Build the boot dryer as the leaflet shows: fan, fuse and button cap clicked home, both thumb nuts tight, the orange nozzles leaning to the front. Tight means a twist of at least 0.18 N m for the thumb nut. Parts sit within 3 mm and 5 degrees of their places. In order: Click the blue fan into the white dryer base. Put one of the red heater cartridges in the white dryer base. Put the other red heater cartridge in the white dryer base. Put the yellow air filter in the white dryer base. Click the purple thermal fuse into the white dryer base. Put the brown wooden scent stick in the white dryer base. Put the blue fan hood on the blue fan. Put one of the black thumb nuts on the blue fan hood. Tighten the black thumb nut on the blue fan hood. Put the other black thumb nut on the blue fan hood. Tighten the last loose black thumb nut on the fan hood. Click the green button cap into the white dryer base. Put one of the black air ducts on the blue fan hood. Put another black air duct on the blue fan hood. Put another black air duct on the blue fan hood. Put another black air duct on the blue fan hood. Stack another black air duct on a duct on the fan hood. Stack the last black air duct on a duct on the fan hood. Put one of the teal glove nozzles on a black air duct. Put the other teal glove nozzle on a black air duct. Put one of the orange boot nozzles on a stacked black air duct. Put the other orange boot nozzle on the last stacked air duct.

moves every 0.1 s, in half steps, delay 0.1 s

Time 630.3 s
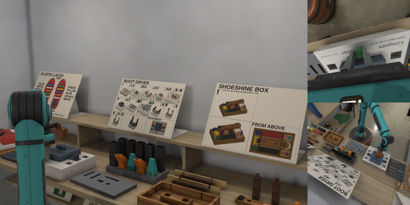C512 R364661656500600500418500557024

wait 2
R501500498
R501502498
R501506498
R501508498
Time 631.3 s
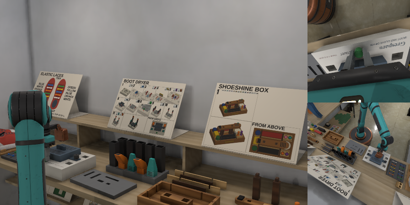C512 R364662656500600500418500557024

hold
hold
R501512498
R503508499
R501504498
R501500498
R501496498
R501492498
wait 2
R503492499500500500514
R503492499500500500512
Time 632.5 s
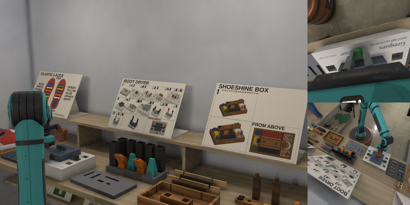C512 R364662656500600500418500557024

hold
hold
hold
hold
R501488498
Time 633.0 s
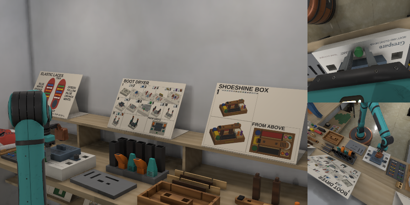C512 R364661656500600500418500557036

R501478498
R502458496
R502440496
R502416496
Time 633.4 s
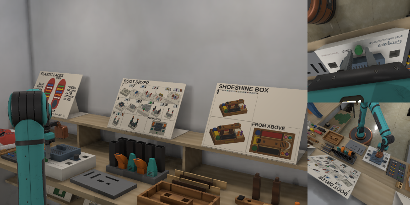C512 R364654656500600500418500557036

R504400500500498500512
R518396499500494500500
R535406501500488500500
R550432501500476500500
